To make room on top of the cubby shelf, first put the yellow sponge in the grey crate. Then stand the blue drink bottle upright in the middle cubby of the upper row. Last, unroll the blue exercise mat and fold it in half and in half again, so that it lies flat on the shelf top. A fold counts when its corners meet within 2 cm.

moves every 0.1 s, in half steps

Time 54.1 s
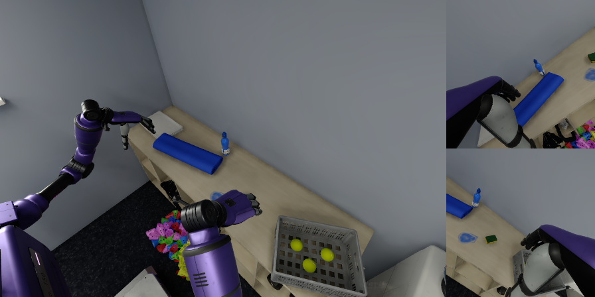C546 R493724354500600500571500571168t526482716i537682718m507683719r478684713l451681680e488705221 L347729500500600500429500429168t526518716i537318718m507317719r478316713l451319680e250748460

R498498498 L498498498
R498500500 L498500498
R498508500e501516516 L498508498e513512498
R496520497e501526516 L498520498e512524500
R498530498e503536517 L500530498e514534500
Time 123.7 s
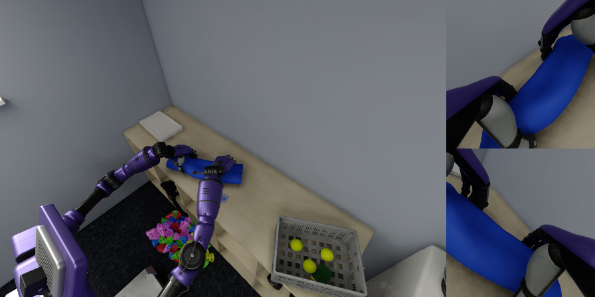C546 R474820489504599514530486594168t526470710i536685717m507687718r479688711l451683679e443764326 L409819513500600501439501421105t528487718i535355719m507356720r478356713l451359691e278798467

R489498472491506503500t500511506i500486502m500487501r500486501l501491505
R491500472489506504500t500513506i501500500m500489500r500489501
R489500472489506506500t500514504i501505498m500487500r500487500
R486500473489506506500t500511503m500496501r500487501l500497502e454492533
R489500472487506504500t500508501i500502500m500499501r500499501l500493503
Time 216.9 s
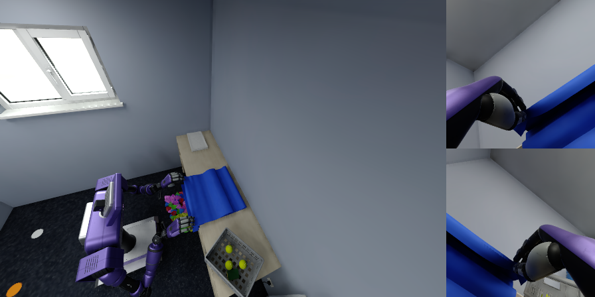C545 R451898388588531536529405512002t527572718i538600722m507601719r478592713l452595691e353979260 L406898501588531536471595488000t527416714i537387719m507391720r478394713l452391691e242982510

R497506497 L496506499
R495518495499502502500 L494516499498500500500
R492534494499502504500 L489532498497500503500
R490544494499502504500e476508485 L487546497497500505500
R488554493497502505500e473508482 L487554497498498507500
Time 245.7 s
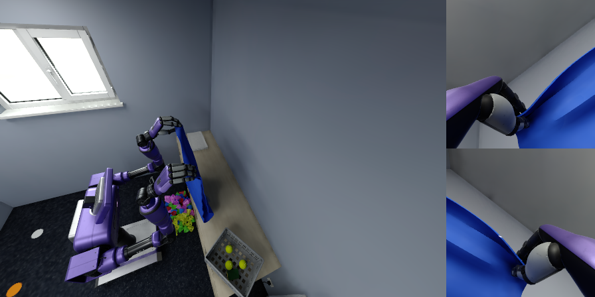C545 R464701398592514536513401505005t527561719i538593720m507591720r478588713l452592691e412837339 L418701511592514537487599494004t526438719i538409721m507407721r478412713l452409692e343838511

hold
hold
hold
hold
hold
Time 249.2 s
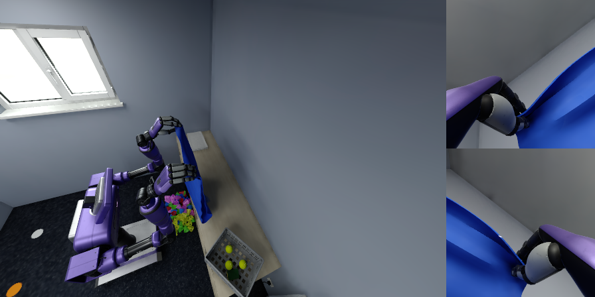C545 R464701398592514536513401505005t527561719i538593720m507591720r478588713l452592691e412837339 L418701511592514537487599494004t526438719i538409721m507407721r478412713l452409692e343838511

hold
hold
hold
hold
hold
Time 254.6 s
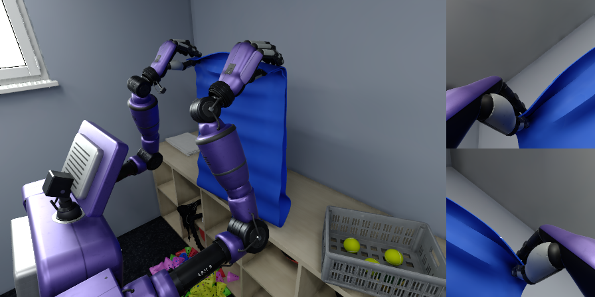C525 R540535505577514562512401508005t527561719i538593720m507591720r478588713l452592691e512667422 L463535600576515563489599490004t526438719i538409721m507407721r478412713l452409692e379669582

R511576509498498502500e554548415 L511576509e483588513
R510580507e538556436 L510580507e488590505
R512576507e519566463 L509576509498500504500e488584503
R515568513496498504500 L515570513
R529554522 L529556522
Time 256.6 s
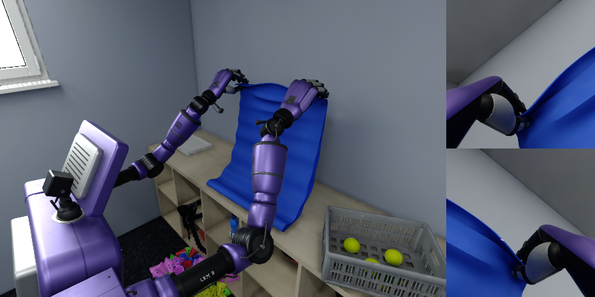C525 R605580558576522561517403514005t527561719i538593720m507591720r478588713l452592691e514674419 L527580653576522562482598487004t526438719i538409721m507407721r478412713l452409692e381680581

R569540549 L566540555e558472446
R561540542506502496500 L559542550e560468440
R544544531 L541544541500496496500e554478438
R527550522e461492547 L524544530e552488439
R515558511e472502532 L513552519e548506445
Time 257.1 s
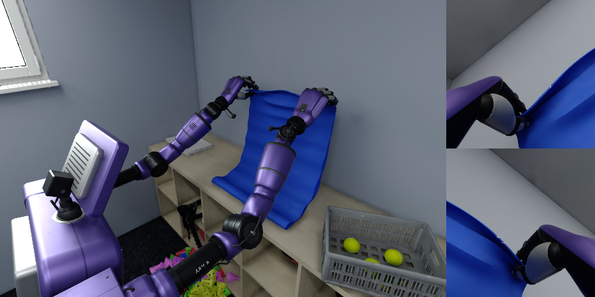C525 R624594573576520562516402513005t527561719i538593720m507591720r478588713l452592691e506669430 L546594668576521561483598487004t526438719i538409721m507407721r478412713l452409692e390674572

R510574503e482522523 L507572513e539528453
R504590498500502502500 L499588512500494500500
R498600494 L491594509498496500500
R491598485500502502500 L482592505
R483592479498502502500 L472586498498496500500
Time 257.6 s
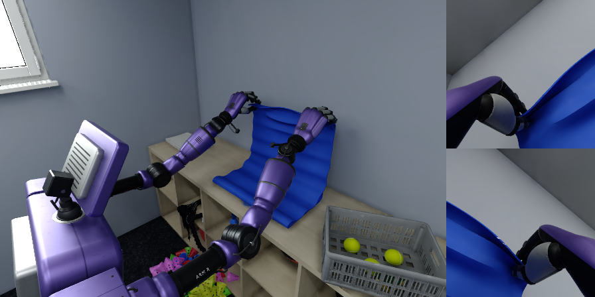C525 R627621576576521562517402513004t527561719i538593720m507591720r478588713l452592691e505685430 L550621670576522561483597486004t526438719i538409721m507407721r478412713l452409692e393691567

R476588474498500504500 L469586490498496502500
R470584468498500504500 L463582481498498504500
R460580463496500504500 L456580473498500504500e464582506
R453576459496500504500 L446574466496500504500e453586509
R445574454496500504500 L443574458496500506500e449584507
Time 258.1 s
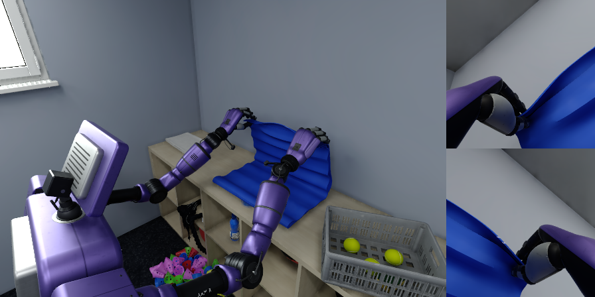C525 R618646569575525561520403515004t527561719i538593720m507591720r478588713l452592691e507712419 L540646663574525562481597483004t526438719i538409721m507407721r478412713l452409692e382719567

R443578454494498506500 L443576454498502506500
R445578454e498570448 L443576456498502506500
R445578456496498506500e493568449 L443576458496502506500
R443578456494500506500e487566453 L445574456496502506500
R445578456494500506500e485562453 L445576456495500508500
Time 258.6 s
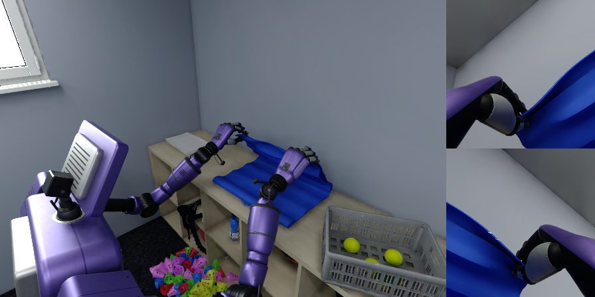C525 R604666557574528560523404517004t527561719i538592720m507591720r478588713l452592691e505736402 L526666652574529561478596481004t526438719i538409720m507407721r478412713l452409692e365744565

R449570460e483554457 L449570460
R458560465496500504500e482544467 L456558465498500506500
R466548476494500506500e477538484 L466544476t503464487
R477532484e482526497 L475528484
R487516489e492512501 L485514491498500504500
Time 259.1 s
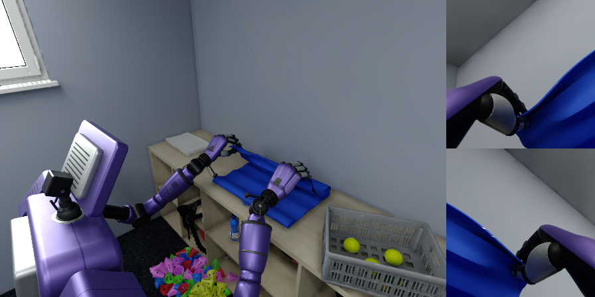C525 R592684548574532560525405520004t527561719i538592720m507591720r478588713l452592691e500749392 L514684642573532560475595480004t526438719i538409720m507407721r478412713l452409692e354758560

R494506494
hold
hold
R496496498 L496496498
hold
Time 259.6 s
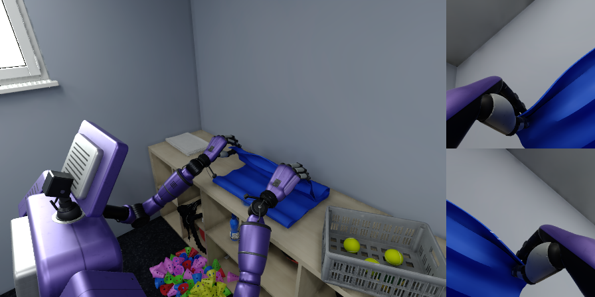C525 R591685547573533559526406521004t527561719i538592720m507591720r478588713l452592691e500750392 L514685642573533560474594479004t526438719i538409720m507407721r478412713l452409692e353758561

hold
hold
hold
hold
hold
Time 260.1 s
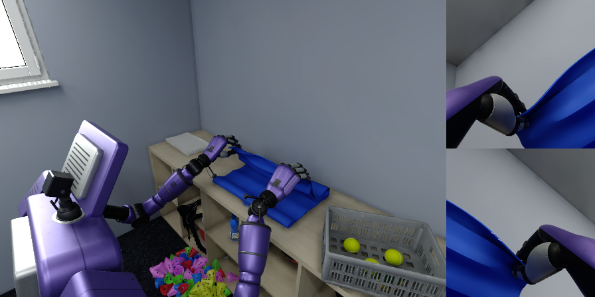C525 R591685547573533559526406521004t527561719i538592720m507591720r478588713l452592691e500750392 L514685642573534560474594479004t526438719i538409720m507407721r478412713l452409692e353758561

R491494491 L490496493
R481494483502500498500 L479496483500500498500
R466494468502500496500 L462494469502500496500
R453496457502500496500 L451494457504500496500
R436494444504500494500e477540462 L436494444504500494500
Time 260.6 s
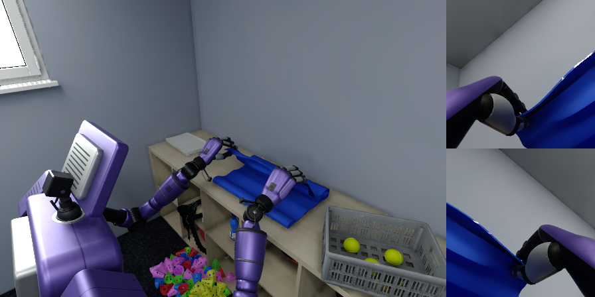C525 R583685540574530560524405519004t527561719i538592720m507591720r478588713l452592691e497755386 L505684634574530560476595481004t526438719i538409720m507407721r478412713l452409692e348763558

R424494435507500492500e471546454 L422494435505500492500
R419494428507500492500e465548452 L417494430507498492500
R419496428505500492500e463546453 L417496428506498494500
R419496428505502492500e461544453 L417496426506498494500
R419496428505502492500e461542453 L417496428504500494500
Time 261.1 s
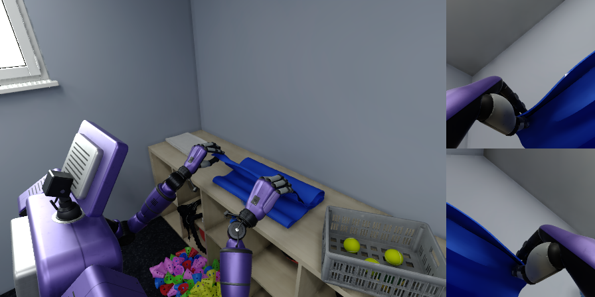C525 R561683520576521562516402513004t527561719i538592720m507591720r478588713l452592691e488769370 L483683614576521562484598487004t526438719i538409721m507407721r478412713l452409692e332778546

R419496428505502492500e457542455 L417496428505500492500e445540454
R421500430507502492500e453542453 L417500430507498492500e434534465
R422510433507500492500 L421510430507498492500e433536449
R426522435507500492500 L424524433507500492500e433538431
R432538437507502490500 L430538437509500491500e427538423
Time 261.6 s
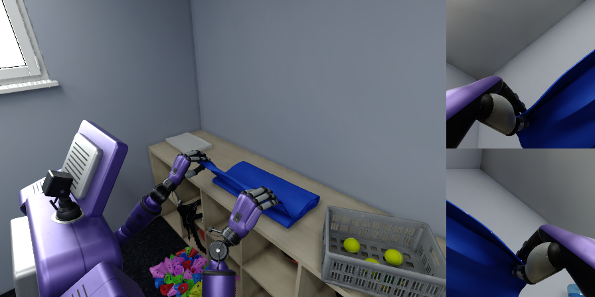C525 R542686503576512563510401507004t527562719i538593721m507591720r478588713l452592691e474780353 L463685596577512563491599492004t526438719i538408721m507407721r478412713l452409692e312789531

R436548444507502488500t502536488 L436550444509500491500e428536415
R451544459507502492500 L453546457507500492500e452528417
R470534474504502494500 L470532472502500494500e479518428
R479526481504502496500m500490495e482504477 L477526480500500496500e492512439
R479526481504500498500e504494466 L477526478502500498500e492510437
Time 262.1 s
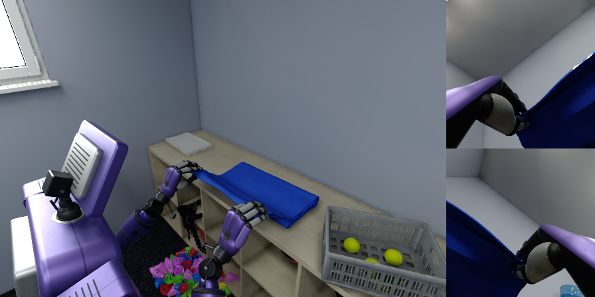C525 R530696492578502563502400501004t527562719i538593721m507592720r478588713l452592691e457789340 L451696585578503563498600498004t526438719i538408721m507407721r478412713l452409692e299796508

R477526478502500496500e504494466 L478526476502498496500e492508439
R475528478502500496500e492500469 L475528478502498496500e476504466
R472532474502502496500e484502467 L472536476502500496500
R468536472502500494500e486500463 L466538474504500494500e427490543
R466538470504500494500e489498461 L466538470504500494500e427486547
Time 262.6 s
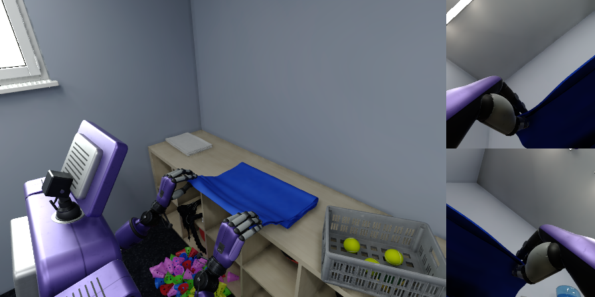C525 R522705485577496563497400497004t527562719i538593721m506592720r478588713l452592691e454788327 L443705578577496564503600502004t526437719i538408721m507407721r478412713l452409692e284796504

R464548465506502494500e493494457 L464548465506500494500e424480553
R455560461507502490500i497480492e495488450 L455560461507502492500t503465488e416472558
R455574461507500490500 L455576459509502493500e422470555
R464582467505500492500 L464584467509502493500e447474546
R481588481504500494500 L481594483506502494500e474484534
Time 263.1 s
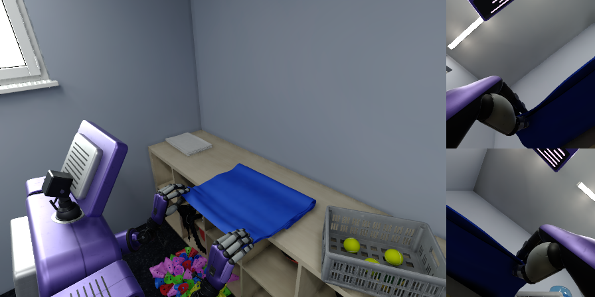C525 R511723475576485563489401490004t526563719i537594721m506592720r478588713l452592691e452785312 L432724568576485563512599509003t526437719i538408721m507407721r478412713l452409692e261789516

R494594494502500494500 L496600496504502496500
R504596504502502496500 L508604507502500500500
R511598509500502498500 L513606511502500500500e529504514
R513598511500502500500 L515606513500500500500e538510507
R517596513498502500500 L519604515500500502500e542510507
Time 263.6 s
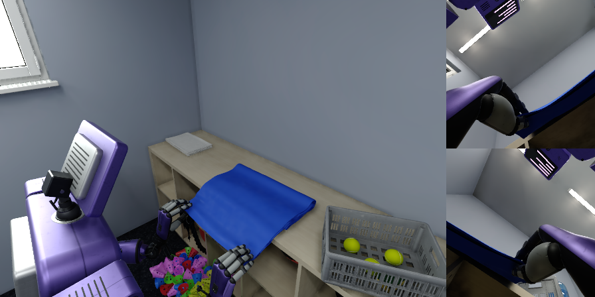C525 R513749476576478562483403485004t526563719i537594721m506593721r478588713l452592691e454785314 L434752569575478562517598513003t526437719i538407721m507407721r478412713l452409692e264788522

R519588515498500500500 L523594520500500502500e550512505
R523576520498500502500 L527582522500500502500
R527568522498502502500 L530572524
R530556526498502502500 L534560526498498504500
R532548528498502502500t503535488 L536550531498498502500e563504520
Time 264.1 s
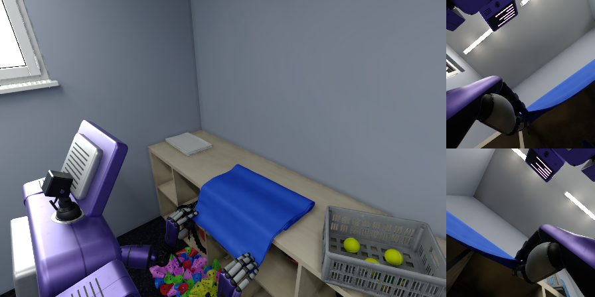C525 R520768482575473561480404482004t526563719i537594721m506593721r478588713l452592691e456787327 L442772575574474561521596516003t526437719i538407721m507407721r478412713l452409692e278791525

R534544528498500502500 L538546531500500502500e564496534
R532540526 L534542528e558496526
R527534520496502502500 L528534524e547500511
R519524515 L521524517
R513514511 L513518511
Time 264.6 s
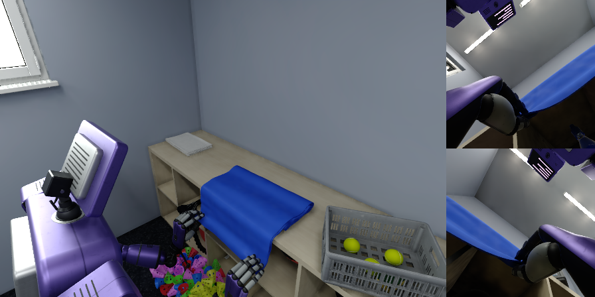C525 R527778488574471560478404482004t526563719i537594721m506593721r478588713l452592691e459788339 L450782582575473561521596517003t526437719i538408721m507407721r478412713l452409692e292790531

R506506504498500504500 L508508505
R502502500
hold
R498498500
hold
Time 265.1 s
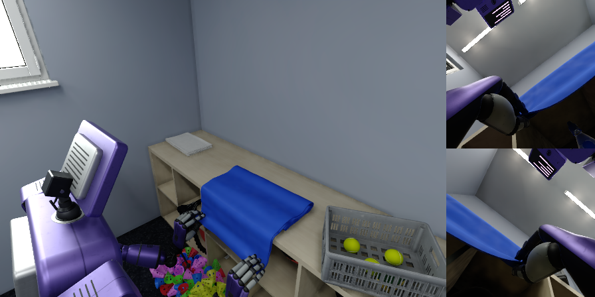C525 R528779488575473561479404483004t526563719i537594721m506593721r478588713l452592691e459788340 L451783583575475561519597516004t526437719i538408721m507407721r478412713l452409692e292790531

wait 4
L498498500
hold
R500500500t503532488i499482493m502490495r500501500l500501500 L500500500502500496500t503468489i498518493m501509495r500499500l500499500
R502502500500500498500t502520493i499492496m501498497r500507500l500506500 L502504502t502480493i498506497m500502497r499493500l500493500e536498508
R502506502t500507497i500502499m501503498r500510500l500509500 L504508502502500496500t500492497i499498498m500497498r500490500l500492499e537496513
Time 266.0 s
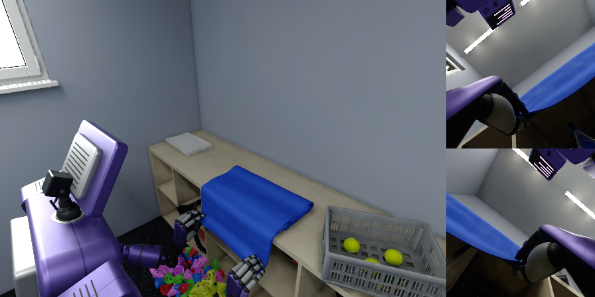C525 R528779488574472561478404483005t527564719i537595721m507595720r478592713l452596691e459788341 L451784583574472561522596517005t526436719i537406721m507405720r478408713l452404691e295790532

R504506502502500498500t499494499i499513500m500513499r501510499l500516500 L504506504502498496500t500506499i499489499m500487499r501490499l500483500
R504506504502500498500t500500499i500505499m500505499r500507500l500508500 L506506504502498498500t500500499i500493499m500496499r500493500l500492500
R504504504502500498500t500490499i500512498m500512499r500512500l500511500 L506506504502500498500t500509500i500487499m500489500r500488500l500488500e533496510
R502502504t500492500i500508499m500508500r499512501l500508500 L504502502502500498500t500508500i500488498m500492500r499488500l500492500e531494514
Ri500507500 Li500492499m500493500
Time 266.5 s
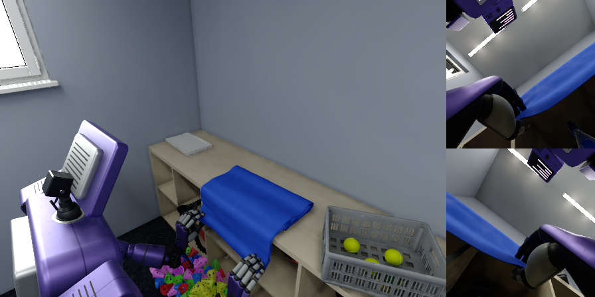C525 R529781490574470560476405481029t526555717i537610719m507610719r478610713l452613691e460788345 L452786584573467560525595521030t526445718i537388718m507390719r478390712l452386691e301789534

Ri500501501m500501501r500503500 Li500499500r500497500
L498498500i500502501
hold
hold
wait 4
R496498496500500498500t500503499i500498499m500499499r500493500l500493500 L496496498t500499500r500505500l500505500
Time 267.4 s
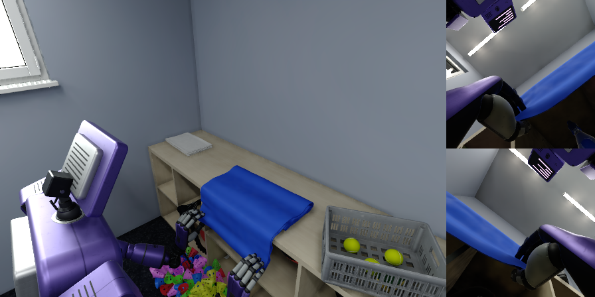C525 R529781490574470560477405481031t526553718i537610720m507610720r478611713l452615691e459788345 L452786584573468560525595520031t526447718i537389719m507389719r478389712l452385691e301789535

R494496494t501509498i500495499m500497499 L494496496502500498500t501491498i500504499m500502499
R492496493502500498500t502518495i499490497m500495498 L492496495t502481495i499509498m500505499
R492496495t502525492i499487496m500493497 L494496496t503473492i499513496m500507498
R492496495502500498500t502520494i499489497 L494496496500500498500i499511496m500506498r500501500l500501500
R494496494502500496500r500499500l500499500 L494498496502500496500t501488496i500509497m500505498r500502500l500502500
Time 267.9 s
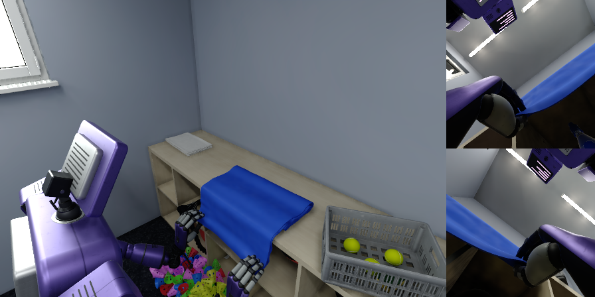C525 R528780488573468560475405480008t528570713i536603718m507605717r478604713l452608691e459788344 L451785583573467560526594521006t528427713i536396717m507394718r478394712l452390691e300789535

R494500494t501513496m501496499 L494500496i500509498r500503500l500503500
R496502496t501514496i500489497m501495500r500498500l500498500 L494500496i500510498
R496500498t501514495r500498500l500498500 Lt501489496m500505499
Rt501515495i500487496m500495499r500498500l500498500 L498500500t501488496i499510497m500506499r500501500l500501500
Rm500494498r500497500l500497500 Lt501487496i499511497r500501500l500501500
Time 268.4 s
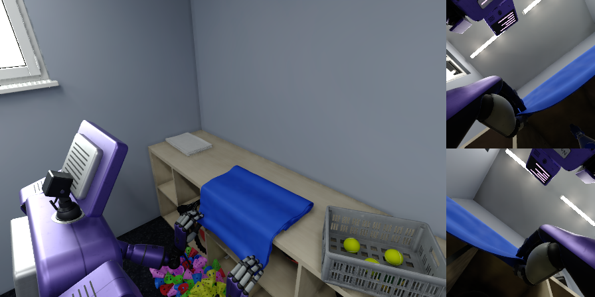C525 R527781488573467560474406479006t528571714i537604719m507603718r478602713l452605691e459788344 L450785582572466560527594522006t528428713i536397718m507395718r478397712l452393691e301789534

Ri499486496 Lm501506498r500502500l500502500
Rt501516494 Lt501486495i500512496
Lt501485495m501507498r500502500l500502500
Rt501517494m500494498r500499500l500499500
R500500498t500513496i499488497m500495499 Lt501488496i499511497
R500502500t500510497i499489497m500496499 L500502500t500490497i499510497m500506498r500501500l500501500
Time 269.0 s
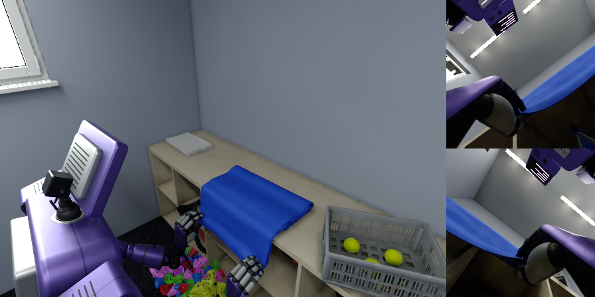C525 R527781487573467560474406479006t528570715i536603719m507602719r478599713l452602691e459788344 L450785582572466560527594522005t528428714i536397719m508396719r478400712l452396691e301789534

R500502500t500508498i500490497r500499500l500499500 Lt500492498i499509498
Rt500506499i500492498r500498500 Lt500494498i500508498m500505498r500501500l500501500
R498504498502500498500t499504499i500493498m500497499 L498504500504500496500t500495499r500501500l500501500
R498514498507500492500t499502499i500494498l500499500 L498512500509500489500t500497499i500507498r500502500
R498522498509500491500t499501500i500495499m500498500r500498500 L500520500511500485500t499499500i500505499m500504499l500501500
